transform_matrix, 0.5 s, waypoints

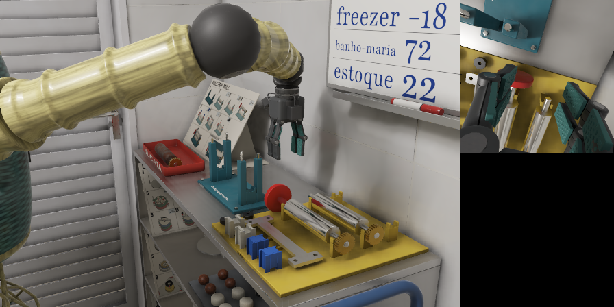R 822 -222 177, 0 0 -100, 99 -10 0, 62. Base. Camera 88 -1170 546, 48 82 -30, 86 -51 -2
matrix: 0.103 0.995 0.000 0.822 0.995 -0.103 -0.001 -0.222 -0.001 0.000 -1.000 0.177; gripper: 0.062
base: 0.000 0.000 0.000

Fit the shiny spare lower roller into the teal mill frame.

matrix: 0.093 0.996 0.003 0.852 0.996 -0.093 -0.005 -0.404 -0.004 0.003 -1.000 0.119
